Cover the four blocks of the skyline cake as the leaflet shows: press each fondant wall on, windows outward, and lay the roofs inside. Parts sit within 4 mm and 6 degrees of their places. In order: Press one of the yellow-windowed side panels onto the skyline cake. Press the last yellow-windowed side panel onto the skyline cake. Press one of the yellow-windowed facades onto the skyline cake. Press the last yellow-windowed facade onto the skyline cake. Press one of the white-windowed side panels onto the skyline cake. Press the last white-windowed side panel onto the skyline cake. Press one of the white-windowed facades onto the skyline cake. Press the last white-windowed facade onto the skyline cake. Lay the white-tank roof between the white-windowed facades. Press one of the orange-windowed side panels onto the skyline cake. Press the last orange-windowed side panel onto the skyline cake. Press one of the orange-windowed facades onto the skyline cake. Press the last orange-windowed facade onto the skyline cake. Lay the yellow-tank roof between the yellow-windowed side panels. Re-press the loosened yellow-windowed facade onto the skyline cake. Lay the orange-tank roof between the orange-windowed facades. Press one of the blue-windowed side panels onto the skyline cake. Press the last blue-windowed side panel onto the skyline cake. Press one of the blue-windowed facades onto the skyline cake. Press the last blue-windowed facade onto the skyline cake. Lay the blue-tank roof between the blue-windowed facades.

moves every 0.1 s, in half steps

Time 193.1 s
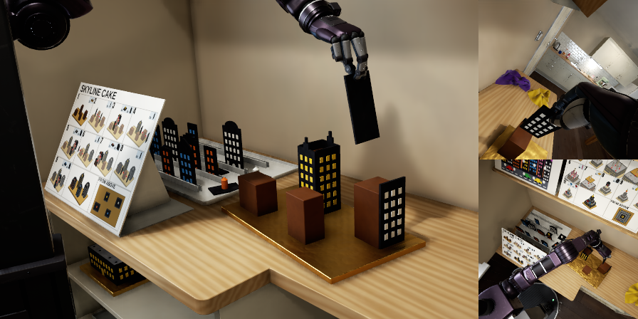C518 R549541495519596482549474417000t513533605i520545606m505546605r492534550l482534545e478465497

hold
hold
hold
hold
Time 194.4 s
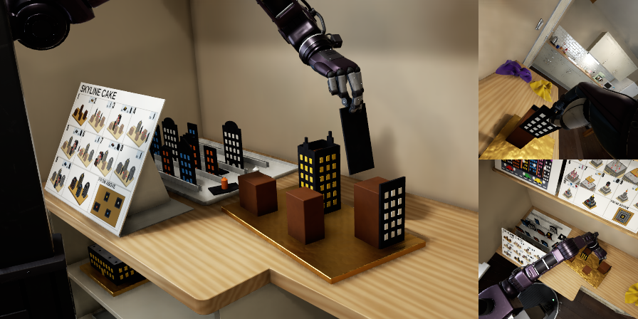C518 R548559497516597480544475414000t513533605i520545606m505546605r492534550l482534545e483476503

R496598501
R497590501
R497578501
R497564501
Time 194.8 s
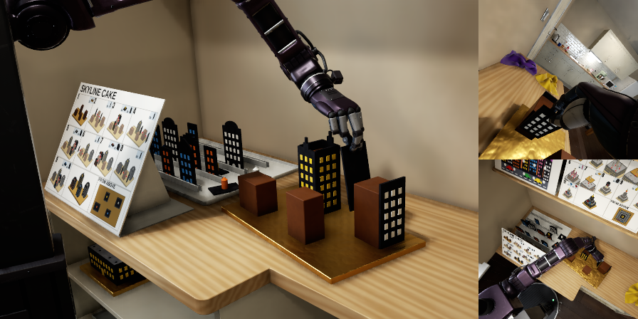C518 R548577497516597480544475414000t513533605i520545606m505546605r492534550l482534545e486489508

R496548501
R496536501
R496520501
hold
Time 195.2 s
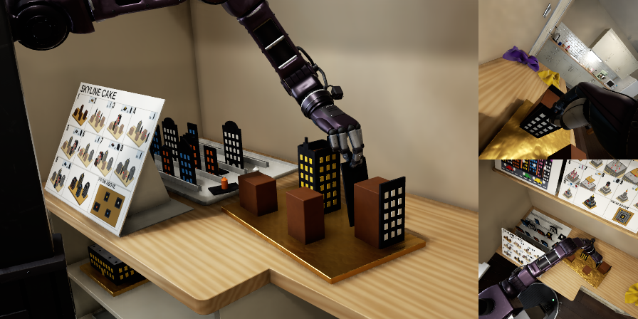C518 R548583497516597480544475414000t513533605i520545606m505546605r492534550l482534545e487496511

hold
hold
hold
hold
hold
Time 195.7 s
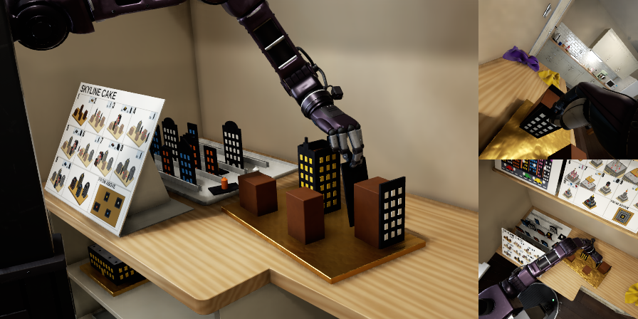C518 R548583497516597480544475414000t513533605i520545606m505546605r492534550l482534545e487496512

R502496494498502499500
R506494487
R509496480
R509498478
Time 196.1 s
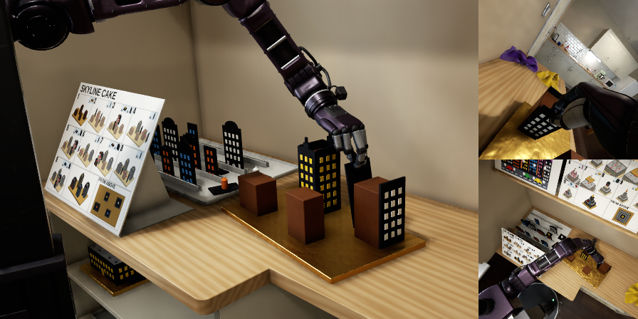C518 R550583494516596479543474414000t513533605i520545606m505546605r492534550l482534545e487496512

R509502478
R508504484
R501508490
R499508496
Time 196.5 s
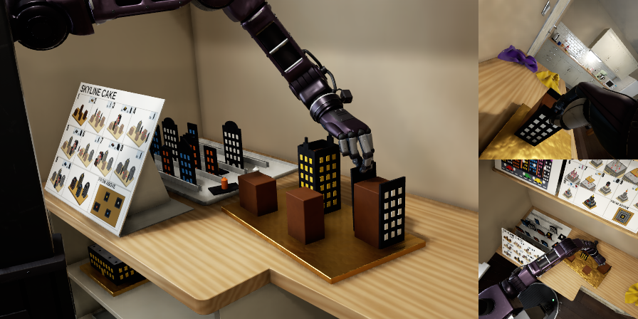C518 R552584492516597479543474414000t513533605i520545606m505546605r492534550l482534545e487499512

R496508499
R496508499
hold
hold
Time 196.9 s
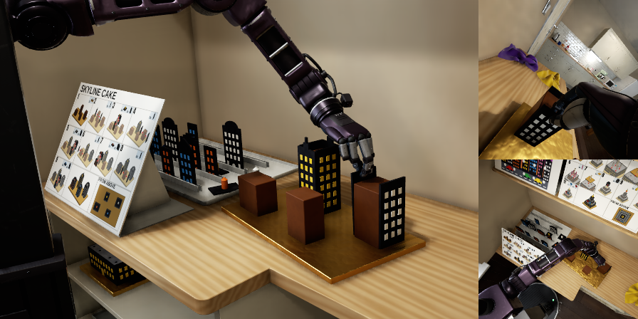C518 R552586491516596479543474414000t513533605i520545606m505546605r492534550l482534545e487500513

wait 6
R496494501
R495492503
R495490503
hold
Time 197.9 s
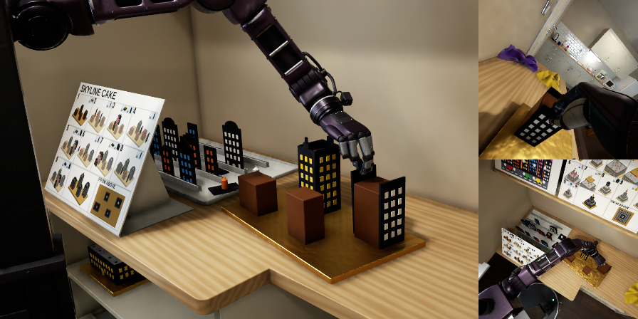C518 R552585491516596479543474414000t513533605i520545606m505546605r492534550l482534545e487499512

R496498501
R496504501
R496506501
hold
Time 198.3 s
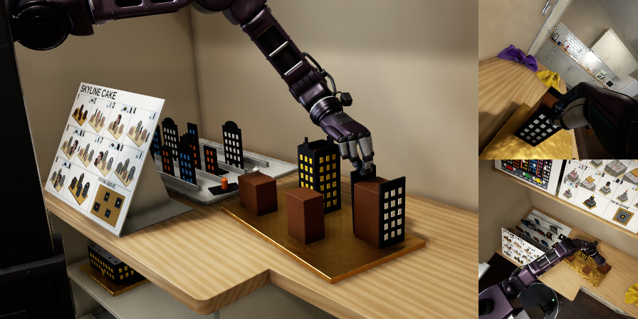C518 R552586491516596479543474414000t513533605i520545606m505546605r492534550l482534545e487500513

hold
R496498501
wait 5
R498498499
R499500496
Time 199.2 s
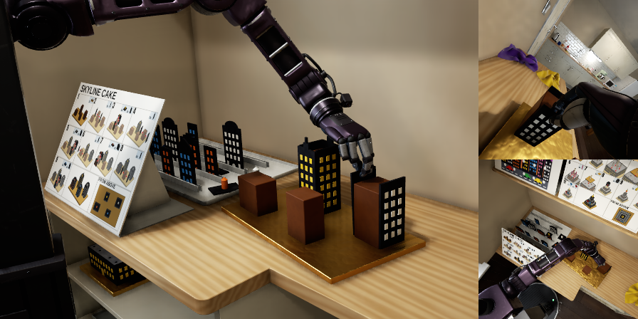C518 R552586491516596479543474414000t513533605i520545606m505546605r492534550l482534545e487500513

R500500494
R502498494
hold
R499498497
